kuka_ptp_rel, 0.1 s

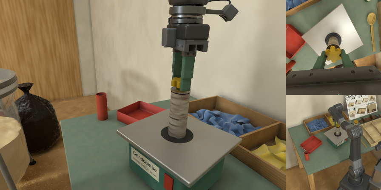R joints 24 20 67 0 93 -160, 458 -245 259, -1 0 -100, -69 -72 0, 41. Torso joints 337. Camera 84 -404 377, 77 54 -35, 58 -82 1

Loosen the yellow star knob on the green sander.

PTP_REL {A1 -0.05, A2 0.03, A3 0.04, A4 -0.01, A5 -0.06, A6 0.16}
GRIP(1.5)
